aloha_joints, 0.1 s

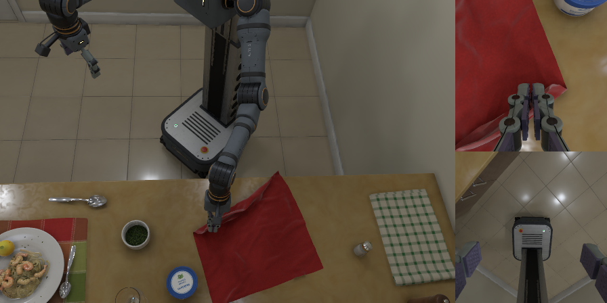R joints 106 -23 11 7 -115 25, 607 27 406, 0 0 -100, 0 -100 0, 106. L joints 41 37 56 22 -78 20, 625 572 87, 34 22 -91, 63 -77 4, 2. Torso joints 809. Camera 918 759 1295, -39 -24 -89, -66 75 8
[0.710, 0.646, 0.977, 0.389, -1.365, 0.342, 0.02, 1.852, -0.399, 0.184, 0.118, -2.012, 0.435, 1.00, 0.809]

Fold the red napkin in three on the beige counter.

[0.738, 0.618, 1.032, 0.376, -1.510, 0.372, 0.00, 1.850, -0.399, 0.186, 0.118, -2.012, 0.435, 1.00, 0.809]
